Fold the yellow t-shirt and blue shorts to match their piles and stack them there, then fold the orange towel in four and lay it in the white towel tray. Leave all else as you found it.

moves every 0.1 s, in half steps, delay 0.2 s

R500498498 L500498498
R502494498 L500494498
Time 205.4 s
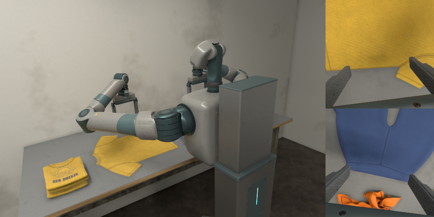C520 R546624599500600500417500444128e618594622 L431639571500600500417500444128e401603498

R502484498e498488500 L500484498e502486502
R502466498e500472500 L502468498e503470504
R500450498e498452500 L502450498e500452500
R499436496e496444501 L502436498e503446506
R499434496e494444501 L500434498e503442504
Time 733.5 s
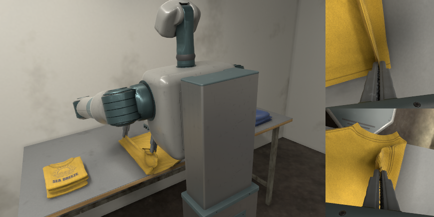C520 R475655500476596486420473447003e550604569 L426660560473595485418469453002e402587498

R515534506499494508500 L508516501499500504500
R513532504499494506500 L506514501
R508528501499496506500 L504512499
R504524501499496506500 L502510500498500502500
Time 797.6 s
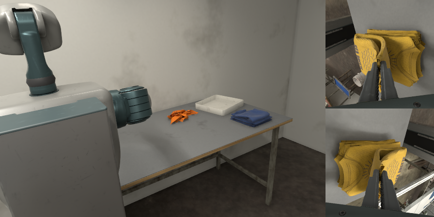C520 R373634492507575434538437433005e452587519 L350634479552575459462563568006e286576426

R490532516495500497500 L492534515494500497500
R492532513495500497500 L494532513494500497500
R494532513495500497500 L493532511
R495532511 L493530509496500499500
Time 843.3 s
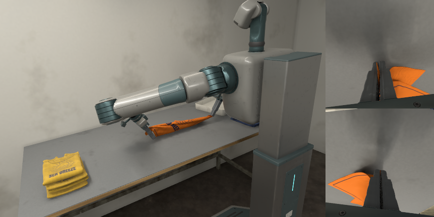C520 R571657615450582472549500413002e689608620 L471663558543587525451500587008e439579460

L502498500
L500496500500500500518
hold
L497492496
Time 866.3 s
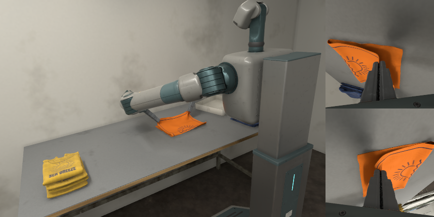C520 R533658639461573443546462420002e629604629 L478658606569573504454539580002e453593521

R492528513 L492526513
R494526513 L493524511
R495522511502502502500 L495522509
R497514505 L497514506502500502500
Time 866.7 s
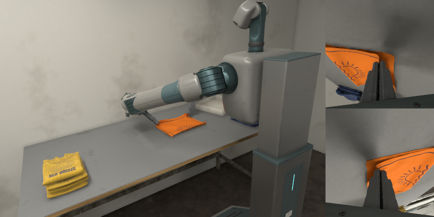C520 R531663642461573443546462420002e624605628 L476663608568573505454538580002e456595526

R500506502 L500506502
R502502500502500500500
hold
hold
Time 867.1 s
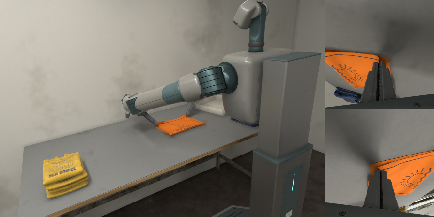C520 R530664643461573444546462419002e623605627 L475665609568573505454537581002e458596527

hold
hold
R502502498
L502498500
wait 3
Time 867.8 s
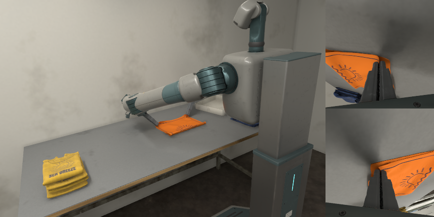C520 R530664643461573444546463419002e623605627 L475665609568573505454537581002e458596527

R510502499 L510496499
R516502498500500500514 L516496500500500500515
R516500498500500500512 L514496498500500500512
R510496499500500500516 L510494499500500500510
R502492500 L504492499
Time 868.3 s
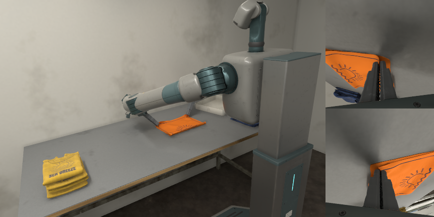C520 R531665643461573444546463419016e624605627 L477665610568573505454537581015e457596527

R500490502500500500517 L500490500500500500517e506488517
R501484508 L492484503e509486521
R506478515500500500504 L486478504500500500504e508482525
R511472523 L478474503e509484525
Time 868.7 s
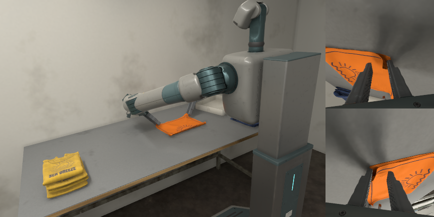C520 R532664644461573444546462419032e624604628 L477664610568573505454537581032e457595527

R516468526500500500504 L472468502500500500504
R520460528 L467458498
R522454527 L467454496
R517464518 L477464495
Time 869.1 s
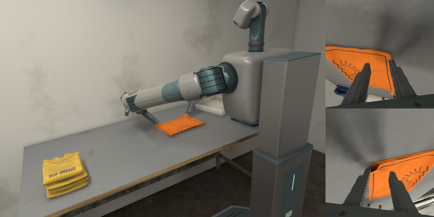C520 R533660648461573444546462419040e623601629 L473660611568573505454537581040e457592529

R511480509
L499492496
hold
hold
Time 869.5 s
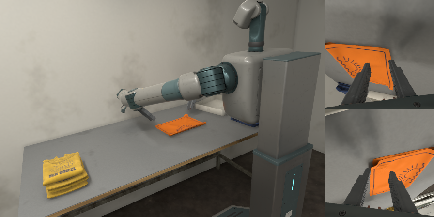C520 R535655651461573444546462419040e624599630 L469655610568573505454537581040e457589530

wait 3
R501496496
L503498495
hold
hold
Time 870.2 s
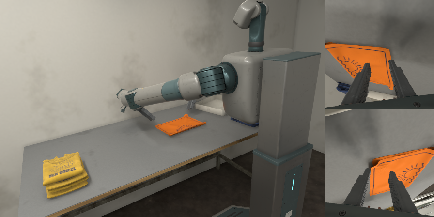C520 R535655651461573444546462419040e624599630 L469655610568573505454537581040e457589530

hold
R505494489502504500500 L504494497502504502500
R505490479502508498500 L506490497503510504500
R506486471503512495500 L508486497505514503500
R506484467503516495500e549510505 L508486497505518503500
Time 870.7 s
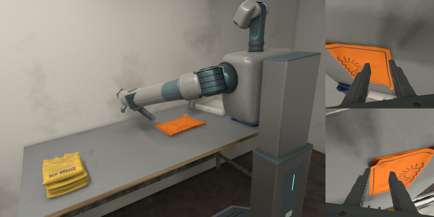C520 R535654650461573445545463419040e627600631 L469655610568573505455537581040e457589530

R505482465503518494500 L507486495507518505500
R505480461503518494500 L507484495507520505500
R502480459503520494500 L505484495507522505500
R502480457503520494504 L507484495509524505504
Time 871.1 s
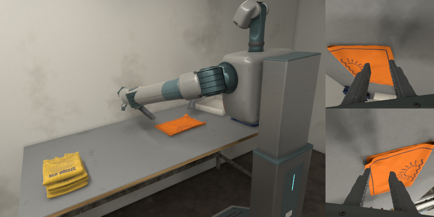C520 R536652645459576450536463414040e637601632 L470653610566575500463533587040e457587532

R502482455503522494500 L507484495509524505500
R502480453503522494497 L507484495509526505500
R499478450503524492500 L507482495509526507497
R497478450505524491500 L509482495509528507500
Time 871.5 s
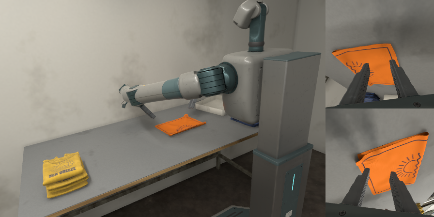C520 R536649639456579457523464410044e645602632 L470650610564577495474528592044e459585534

R495480448505526491500 L507482495509530507500
R491480447505526491500 L507482495509530507500
R488480445505528491500 L507482495511532507500
R484482446505528489500e489488506 L509484495511532507500
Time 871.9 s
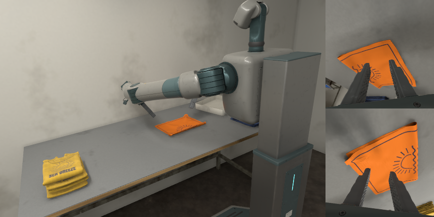C520 R536646630455583467507466406041e648601632 L471648609560579489489522597041e460583537

R482482444505530489500 L509484493511532507500e509482519
R480484444507530489505 L507486493511532507505e509480519
R478484442507530489500 L507484495511534507500
R474484441507530489496 L507486495511534509500
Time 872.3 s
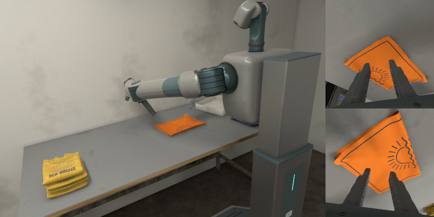C520 R533643621455586477489469405042e646599633 L472645609554582483506516598041e460580538

R472484441505530489500 L507488495511534509497
R470488442505530489500 L506488497511534509500
R468488444507530489500 L506486497511534507500
R466490444507530489500 L506488497511534507500
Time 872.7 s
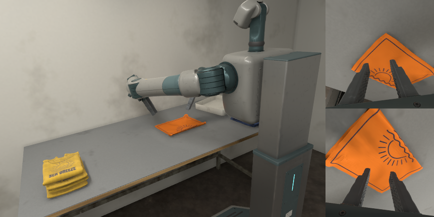C520 R528641612458590488471474408043e637598633 L473643608546586478525511596043e460578539

R464490442507530489500 L508490497511532507500
R462492443507528489500 L508490497511532507500
R462492445507528489504 L508490497511532507500
R460494447507528489500 L506490497511532507500
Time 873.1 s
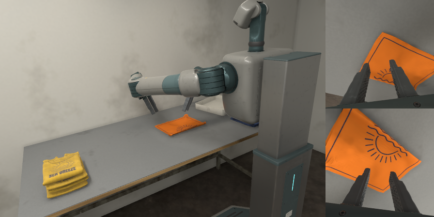C520 R522640603463593498453480414043e623597630 L474642608538589476543506590043e460576540

R459496449507528489497 L506492499511530507500
R457496451505526491500 L506494499509528507500
R457498453505526491500 L506494499509528507500e503490506
R459498455505524491500 L506494499509528505500
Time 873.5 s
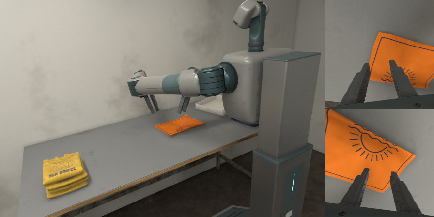C520 R515639594470595507439486422044e607596625 L474641608530592475559502581043e460575539

R459498455505524491500 L506494501509526505500
R460498457505522493500e422484458 L506496499509524505500
R460498459505520493500e426470464 L508496499509524505500
R463498463505520493500e433458469 L506496499507522505500
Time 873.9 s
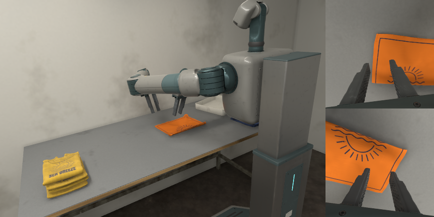C520 R508639586476596514428492431044e593595618 L475640608523594476571501571043e459573539

R465500466505518493500e437460468 L506496501507520505500
R468500470503516495500e443460469 L506496501507518505500
R470500472503516495500e450458473 L506496501506518503500
R474500475503514495500e456468472 L506496499505516503500
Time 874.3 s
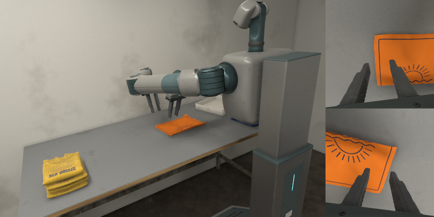C520 R501639580482597519420497440044e582588613 L476640608518596477579500561043e459572539

R481498482e471482480
Re484494488
L504498499502502500500
hold
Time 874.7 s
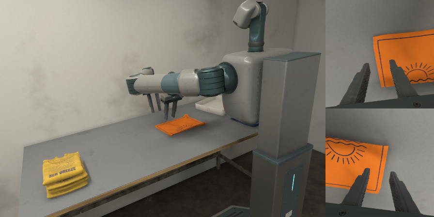C520 R497640577486597522416500446044e576584609 L476640608514597478584500554043e459572538

hold
hold
hold
hold
R504498501
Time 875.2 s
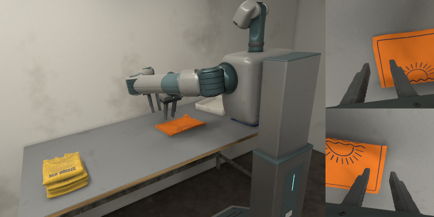C520 R497640576486597522416500446044e576584609 L476640609514597479584499554043e458572538

hold
hold
R502498500
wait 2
L502496498
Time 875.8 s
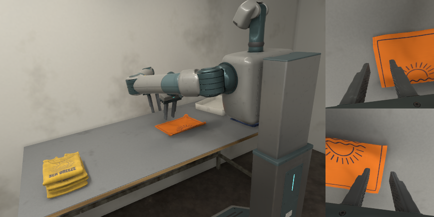C520 R497640577486597522416500446044e576584609 L476640609514597479584499554043e458572538

R504498497 B500501499
R503498495 L501496494500498500500 B500502497
R503498494500498500500 L501498492 B500503495
R503498492 L499498490500496500500 B501504494
R503498492500496500500 L498498488 B501506493
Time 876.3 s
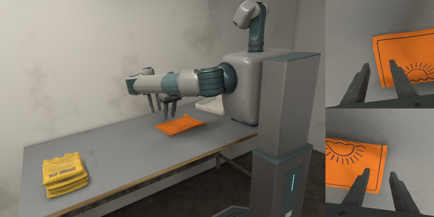C520 R497640577486597522416500446044e576584609 L476640609514597479584499554043e458572538

R503498490500496500500 L498498486500496500500 B501507491
R502498488500494500500 L498498482500494500500 B501507489
R504498485500494500500 L499498480 B501508488
R506498485500494500500 L497498480500494502500 B501509487
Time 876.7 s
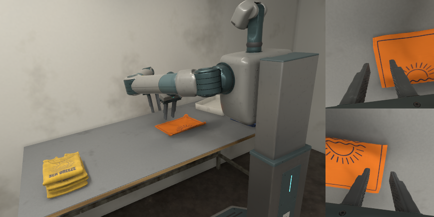C520 R496640577487597522415500447044e576584608 L476640609514597479584499554043e455573539

R505498481500494500500 L497498476500492500500 B501510486
R503498479500492500500 L494498475500492500500 B501511485
R503498479500492500500 L494498473498492500500e485494478 B501512484
R503498479500490500500 L494498471498492500500e485496480 B501512482
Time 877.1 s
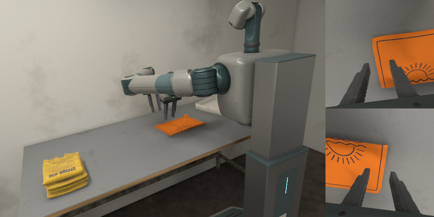C520 R497640577487597522415500447044e577584607 L476640609514597479585499553043e450573540

R505498477500490500500 L494496471500490500500 B502513481
R507498477500490500500 L494496471500490500500 B502514480
R505498475500490500500 L494498469500490500500 B502514480
R504498473500490500500 L493498465500488500500 B501514479
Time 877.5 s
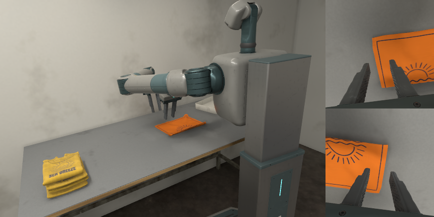C520 R497640578487597522415501447044e578584606 L476640610514597479585500553043e444572542

R504498471498488500500 L493498463500488500500 B502515478
R506498471498488500500 L493496463500488500500 B502516477
R504498471500488500500 L491498463500488500500 B502516477
R504498471500488500500 L491498461498488500500 B502516477
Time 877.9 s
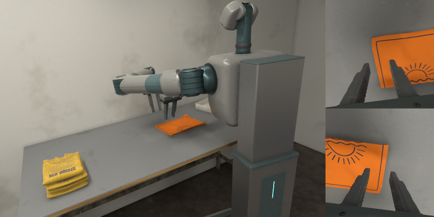C520 R497640578487597522415500447044e579585604 L477640610514597479585500553043e438573544

R504498469500488502500 L493498461500488500500 B502517476
R504498471500488500500 L493498461500488500500 B502517476
R504498469500488500500 L491498461500488500500 B502517476
R504498469500488500500 L491496461500488500500 B502517476
